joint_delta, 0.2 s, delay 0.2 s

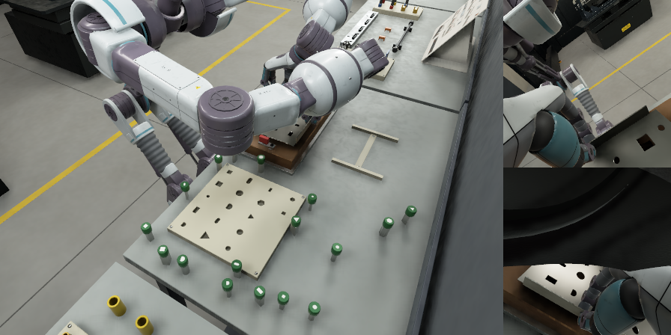R joints 118 12 -88 87 122 -103 -104, 589 107 933, -1 -2 -100, -100 -7 1, 0, tips 23 50 152, 31 67 153, 6 68 154. L joints 144 51 -119 130 -49 82 70, 415 176 933, -1 -2 -100, 100 7 -2, 0, tips 22 -51 152, 30 -68 154, 6 -68 153. Torso joints 374. Base. Camera 925 -699 1567, -41 57 -71, 82 58 0

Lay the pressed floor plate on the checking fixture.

R494500498500496501499500t503522491i499487494m500493496 L492501497501490495499500t501482493i499514494m500506497 B500500500
